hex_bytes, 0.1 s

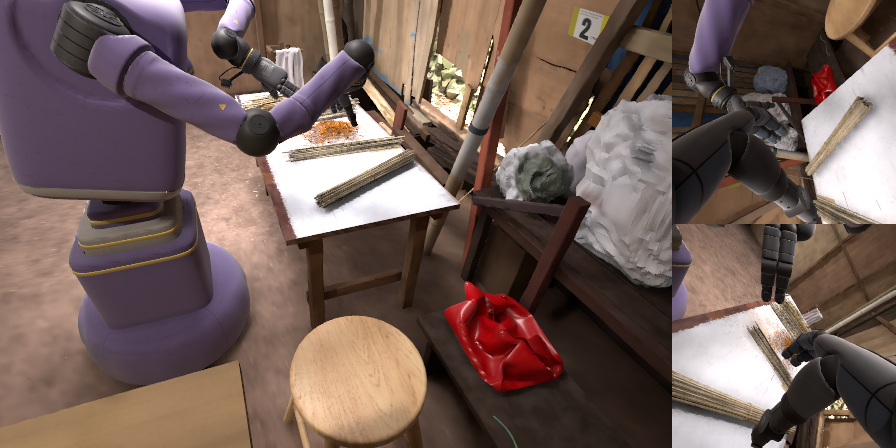R 24 391 969, 19 97 14, -44 -4 90, 83, tips 17 -11 104, 26 92 107, 7 92 107. L -133 369 1027, 43 77 47, -78 5 62, 83, tips 17 11 104, 26 -92 107, 7 -92 107. Camera 1187, 0 62 78, 100 0 0

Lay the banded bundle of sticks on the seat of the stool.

76386280E7E07EB7360008008008008008008008008008008108118318327BA864000800800800800800800800800800
